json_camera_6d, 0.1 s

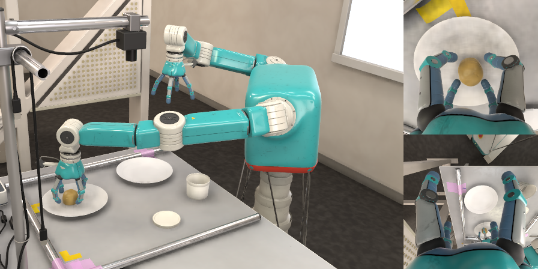R -105 -146 1687, -7 92 39, -15 38 -91, 126, tips 0 -73 123, 72 0 123, 0 72 123, -72 0 123. L -411 189 1444, -13 91 40, -78 -34 52, 65, tips 0 40 123, 39 0 123, 0 -39 123, -39 0 123. Camera 792, 7 -92 -39
{"right": {"position": [-0.105, -0.146, 1.687], "rotation": [0.986, 0.122, -0.116, -0.154, 0.376, -0.914], "gripper": 0.126, "thumb": [0.000, -0.073, 0.123], "index": [0.072, 0.000, 0.123], "middle": [0.000, 0.072, 0.123], "ring": [-0.072, 0.000, 0.123]}, "left": {"position": [-0.411, 0.189, 1.444], "rotation": [-0.607, 0.243, -0.757, -0.784, -0.338, 0.520], "gripper": 0.065, "thumb": [0.000, 0.040, 0.123], "index": [0.039, 0.000, 0.123], "middle": [0.000, -0.039, 0.123], "ring": [-0.039, 0.000, 0.123]}}

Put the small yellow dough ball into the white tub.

{"right": {"position": [-0.105, -0.146, 1.686], "rotation": [0.986, 0.123, -0.115, -0.154, 0.376, -0.914], "gripper": 0.126, "thumb": [0.000, -0.073, 0.123], "index": [0.072, 0.000, 0.123], "middle": [0.000, 0.072, 0.123], "ring": [-0.072, 0.000, 0.123]}, "left": {"position": [-0.412, 0.190, 1.443], "rotation": [-0.606, 0.241, -0.758, -0.785, -0.339, 0.519], "gripper": 0.066, "thumb": [0.000, 0.040, 0.123], "index": [0.040, 0.000, 0.123], "middle": [0.000, -0.040, 0.123], "ring": [-0.040, 0.000, 0.123]}}
